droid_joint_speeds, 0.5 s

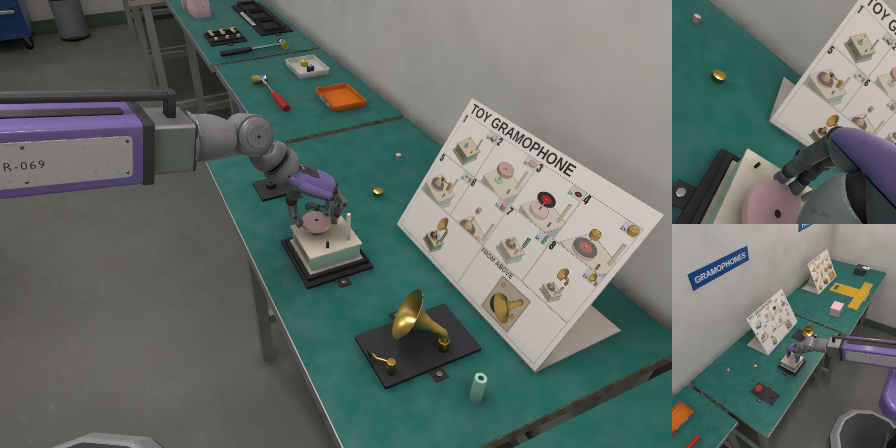R joints -9 77 45 -19 -43 29, 667 70 89, 0 -3 -100, 98 -18 0, 50, tips 15 14 122, 24 79 123, 6 79 123, -8 29 69, -17 31 61. Torso joints 712. Base. Camera 375 -658 692, 33 71 -62, 91 -42 -1

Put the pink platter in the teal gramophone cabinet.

[0.00, -0.02, 0.003, -0.01, 0.02, 0.01, 0.62, 0.000, 0.000, 0.000, 0.000, 0.000, 0.000, 0.000, 0.000, 0.000, 0.000, 0.000, 0.000, 0.000, 0.000, 0.000, 0.000, 0.000, 0.000, 0.000]
